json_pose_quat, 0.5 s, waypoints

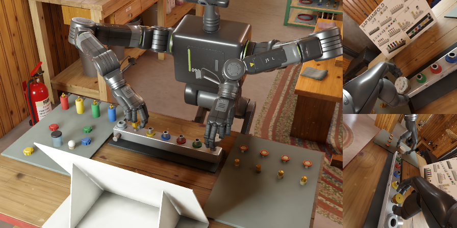R 509 -115 86, 0 0 -100, 30 96 -1, 38, tips 15 20 124, 24 73 125, 6 73 125, -10 41 66, -22 39 60. L 510 165 97, 0 0 -100, -100 2 0, 58, tips 15 -10 124, 24 -83 126, 7 -83 125, -10 -40 66, -21 -40 59. Base. Camera 1540 442 896, -77 -32 -56, -38 92 0
{"right": {"position": [0.509, -0.115, 0.086], "rotation": [0.001, -0.149, -0.989, 0.003], "gripper": 0.038, "thumb": [0.015, 0.020, 0.124], "index": [0.024, 0.073, 0.125], "middle": [0.006, 0.073, 0.125], "ring": [-0.010, 0.041, 0.066], "little": [-0.022, 0.039, 0.060]}, "left": {"position": [0.510, 0.165, 0.097], "rotation": [0.001, -0.700, 0.714, 0.000], "gripper": 0.058, "thumb": [0.015, -0.010, 0.124], "index": [0.024, -0.083, 0.126], "middle": [0.007, -0.083, 0.125], "ring": [-0.010, -0.040, 0.066], "little": [-0.021, -0.040, 0.059]}, "base": [0.000, 0.000, 0.000]}

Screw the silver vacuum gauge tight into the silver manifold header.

{"right": {"position": [0.509, -0.116, 0.085], "rotation": [0.002, 0.243, -0.970, 0.001], "gripper": 0.037, "little": [-0.021, 0.039, 0.060]}, "left": {"rotation": [0.000, -0.923, 0.384, -0.002], "index": [0.024, -0.084, 0.126]}, "base": [0.000, 0.001, 0.000]}
